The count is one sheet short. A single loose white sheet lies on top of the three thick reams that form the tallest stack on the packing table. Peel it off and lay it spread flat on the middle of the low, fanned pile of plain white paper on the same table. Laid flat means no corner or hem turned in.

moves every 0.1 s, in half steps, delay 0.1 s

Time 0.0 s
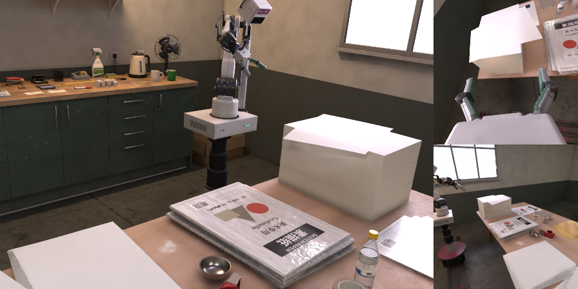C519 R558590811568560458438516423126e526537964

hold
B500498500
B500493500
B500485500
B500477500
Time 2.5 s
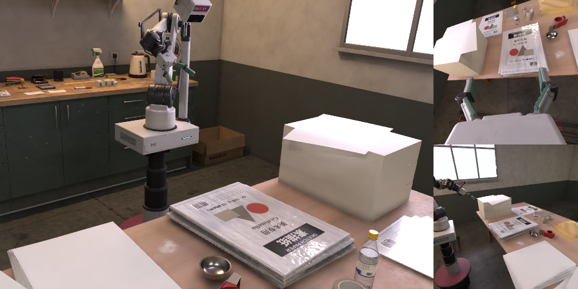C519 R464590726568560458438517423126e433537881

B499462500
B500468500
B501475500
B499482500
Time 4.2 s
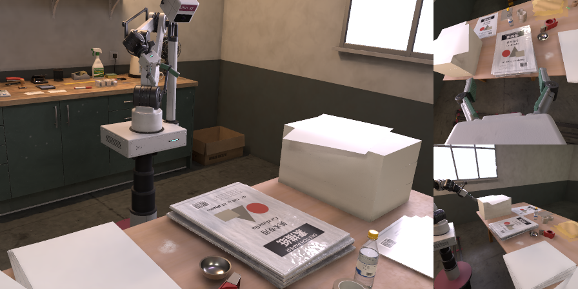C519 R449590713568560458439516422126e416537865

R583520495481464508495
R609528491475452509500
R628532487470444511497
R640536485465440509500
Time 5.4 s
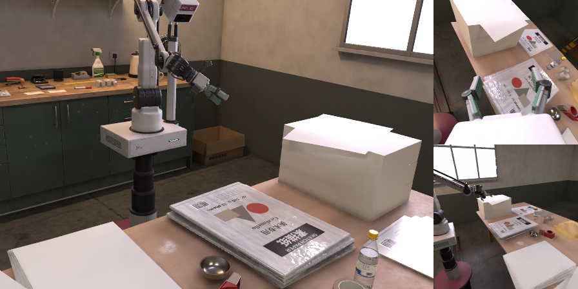C519 R515607703583556501530458414106e413521805

R642544464461436492497
R641544462461438490500
R641544462463438488497
R641546462464438485500
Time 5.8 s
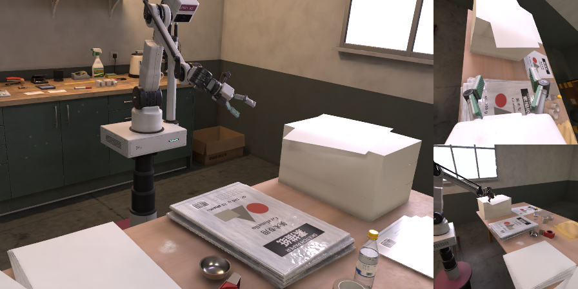C519 R541615697581555521556438444099e430526779

R640546466464438483496
R641548470465438481500
R640550474465440481497
R639554479467440478500
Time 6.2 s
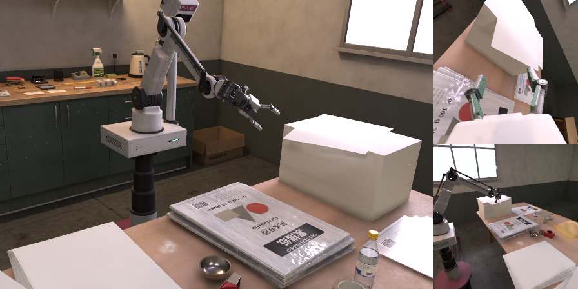C519 R567624691574554540563424485092e450540757

R638556487469442478500
R635558500471446478500
R629558511475452479497
R611552523482462483500
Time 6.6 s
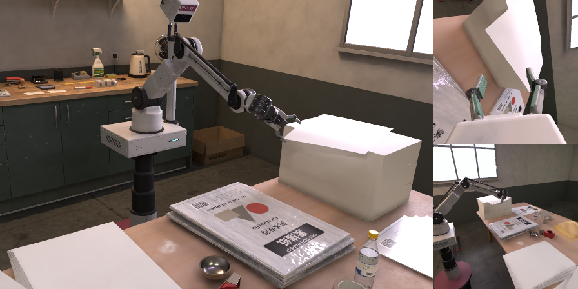C519 R592634688564554555551417523089e470562743

R592546528487474488500
R567534525492486491500
R545522521495492495500
R523512511
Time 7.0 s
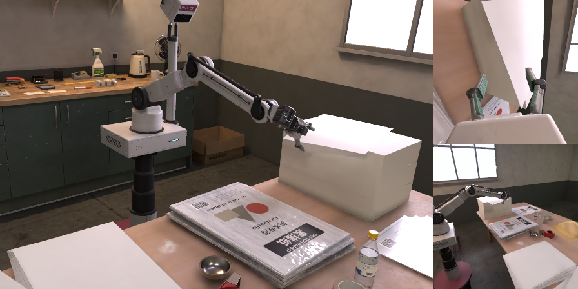C519 R610642693556555562538416539086e484580739

hold
hold
hold
hold
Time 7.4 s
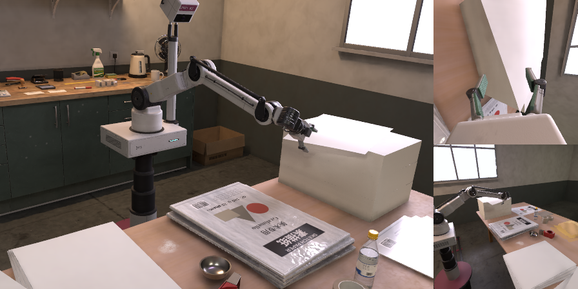C519 R613644694556555562537416541086e486583740

R508502507
R516506517
R529512531
R537516541502502500500
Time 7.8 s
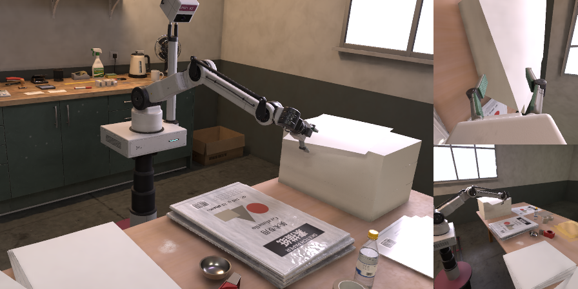C519 R614645696556555562537416541086e486583740

R545518548
R546516552
R541508547
R533496538500500500471
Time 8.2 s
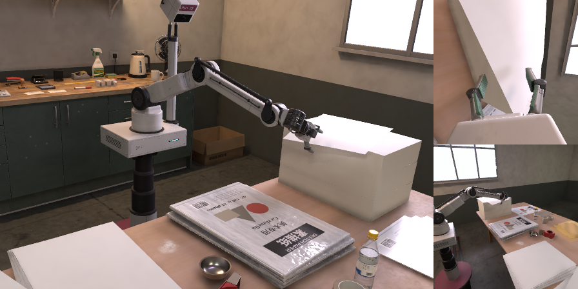C519 R622647705557554562537416540086e490584743

R524480526
R515468515500500500460
R508466509500500500460
R505474505500500500460
